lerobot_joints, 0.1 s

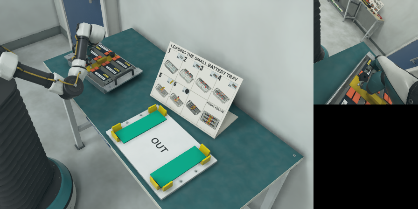R joints 25 45 102 80 -97 -48, 462 -342 108, 0 1 -100, 38 92 0, 14, tips 16 26 124, 15 66 125, 7 45 63, -10 43 56, -22 42 51. Torso joints 335. Base. Camera -782 -1056 1104, 69 18 -70, 24 -97 -1
{"j1.pos": 24.7, "j2.pos": 44.7, "j3.pos": 101.7, "j4.pos": 79.9, "j5.pos": -97.2, "j6.pos": -47.7, "grip.pos": 14, "thumb_x.pos": 15.8, "thumb_y.pos": 26.4, "thumb_z.pos": 124.2, "index_x.pos": 15.2, "index_y.pos": 65.6, "index_z.pos": 125.0, "middle_x.pos": 6.9, "middle_y.pos": 44.9, "middle_z.pos": 62.8, "ring_x.pos": -10.1, "ring_y.pos": 42.6, "ring_z.pos": 55.7, "little_x.pos": -21.9, "little_y.pos": 42.0, "little_z.pos": 50.8, "t1.pos": 334.6, "forward.pos": 0.0, "left.pos": 0.0, "turn_left.pos": 0.0}

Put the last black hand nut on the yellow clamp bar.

{"j1.pos": 28.1, "j2.pos": 43.4, "j3.pos": 96.9, "j4.pos": 79.9, "j5.pos": -101.0, "j6.pos": -53.1, "grip.pos": 0, "thumb_x.pos": 16.9, "thumb_y.pos": 47.5, "thumb_z.pos": 117.9, "index_x.pos": 18.5, "index_y.pos": 44.8, "index_z.pos": 118.0, "middle_x.pos": 6.9, "middle_y.pos": 44.4, "middle_z.pos": 63.2, "ring_x.pos": -10.6, "ring_y.pos": 42.1, "ring_z.pos": 55.8, "little_x.pos": -21.4, "little_y.pos": 41.7, "little_z.pos": 50.8, "t1.pos": 334.6, "forward.pos": 0.0, "left.pos": 0.0, "turn_left.pos": 0.0}
